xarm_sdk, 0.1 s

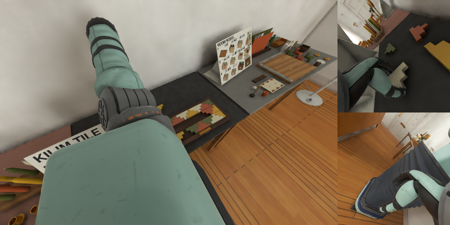R 253 -231 65, 0 0 -100, -98 22 0, 65, tips 13 1 105, 18 78 105, 3 78 105. L -60 538 23, 1 1 -100, 93 38 1, 47, tips 13 -9 104, 17 -69 106, 3 -69 105. Base. Head 66 54. Camera 49 69 635, 19 53 -82, 91 -41 -5
right.set_servo_cartesian([252.8, -231.2, 64.8, -179.8, -0.1, -102.6])
right.set_gripper_position(683)
right.move_thumb(12.8, 0.6, 104.8)
right.move_index(17.8, 78.0, 105.3)
right.move_middle(3.3, 77.9, 105.2)
left.set_servo_cartesian([-60.5, 537.9, 23.3, 179.4, -0.2, 112.2])
left.set_gripper_position(497)
left.move_thumb(12.8, -9.1, 104.5)
left.move_index(17.3, -68.7, 105.5)
left.move_middle(3.3, -69.0, 105.1)
base.move(0.0, 0.0, 0.0)
head.move(66.0, 54.1)

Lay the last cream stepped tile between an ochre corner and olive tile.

right.set_servo_cartesian([252.8, -231.5, 64.7, -179.8, 0.0, -102.6])
right.set_gripper_position(680)
right.move_thumb(12.9, 0.7, 104.8)
right.move_index(17.7, 77.7, 105.2)
right.move_middle(3.3, 78.1, 105.3)
left.set_servo_cartesian([-52.3, 538.7, 42.6, 179.8, -0.5, 113.2])
left.set_gripper_position(338)
left.move_thumb(14.8, -42.1, 95.6)
left.move_index(17.4, -46.2, 100.6)
left.move_middle(3.5, -55.6, 102.1)
